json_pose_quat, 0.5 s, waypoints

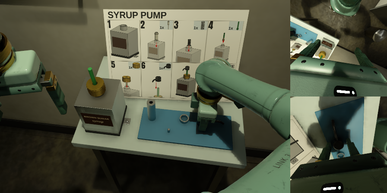R 466 -428 31, 0 0 -100, -97 26 0, 49. L 347 -39 337, 0 0 -100, 0 100 0, 110. Camera 74 -244 696, 61 -2 -79, -10 -99 -6
{"right": {"position": [0.466, -0.428, 0.031], "rotation": [0.000, -0.607, 0.794, 0.002], "gripper": 0.049}, "left": {"position": [0.347, -0.039, 0.337], "rotation": [0.000, 0.000, -1.000, 0.000], "gripper": 0.110}}

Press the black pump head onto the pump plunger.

{"right": {"position": [0.465, -0.428, 0.026], "gripper": 0.046}}
